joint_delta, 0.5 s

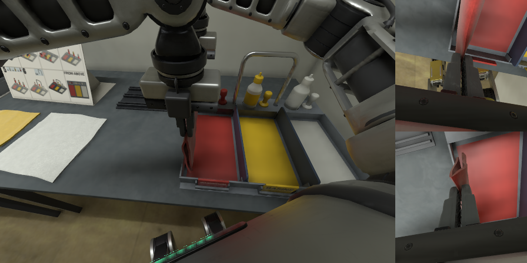R joints 100 34 -84 89 98 -102 82, 474 -147 1000, 0 0 -100, -42 -91 0, 4. L joints 103 2 -80 104 105 -97 78, 293 -68 999, 0 0 -100, -42 -91 0, 4. Torso joints 345. Base. Head -20 50. Camera 112 -26 1214, 60 -22 -77, -34 -94 0

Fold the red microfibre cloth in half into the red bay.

R468531491541477526505499 L474477470504466529517499 B500500500
